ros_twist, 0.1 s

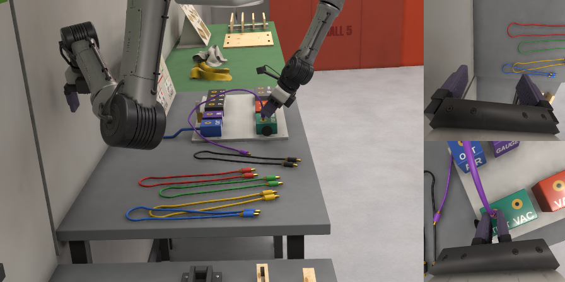R 224 -416 86, 57 20 -80, 34 -94 1, 13. L 307 223 274, 13 -20 -97, -86 -51 -1, 94. Base. Camera -772 1081 665, 60 -72 -35, -78 -62 -6

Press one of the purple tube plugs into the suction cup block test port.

right_twist: {linear: {x: 0.000, y: 0.000, z: 0.000}, angular: {x: 0.00, y: 0.00, z: 0.00}}
right_gripper: {position: 0.000}
left_twist: {linear: {x: 0.000, y: 0.000, z: 0.000}, angular: {x: 0.00, y: 0.00, z: 0.00}}
left_gripper: {position: 0.094}
cmd_vel: {linear: {x: 0.000, y: 0.000}, angular: {z: 0.00}}
